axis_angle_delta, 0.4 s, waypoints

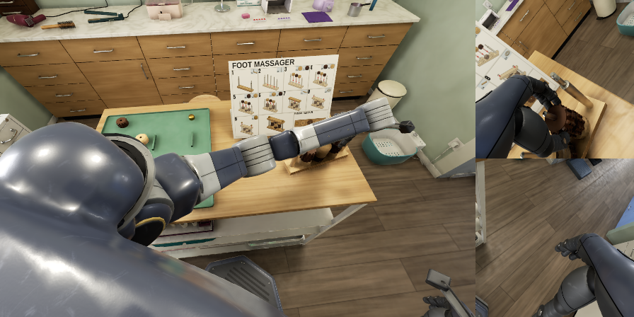R 276 -330 938, -17 12 -98, 80 -56 -21, 96, tips 15 -12 123, 21 106 124, 4 106 125, -13 107 122, -28 104 102. L 666 -24 975, 0 0 -100, -95 -31 0, 41, tips 15 -19 124, 24 -75 125, 6 -75 125, -10 -43 56, -22 -42 51. Base. Head 33 56. Camera 93 38 1497, 47 31 -83, 55 -83 0

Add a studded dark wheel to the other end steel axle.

right position: 0.0 0.0 0.0
left position: 0.0 0.0 -1.2; rotation: -0.15 0.99 0.04 0.3; gripper: 2.6; thumb: 0.1 -1.0 -0.2; index: 0.0 0.5 -0.1; middle: 0.0 0.5 -0.1; ring: 0.0 0.0 0.0; little: 0.0 0.0 0.0
base: 0.0 0.0 0.0
head: -0.1 0.0
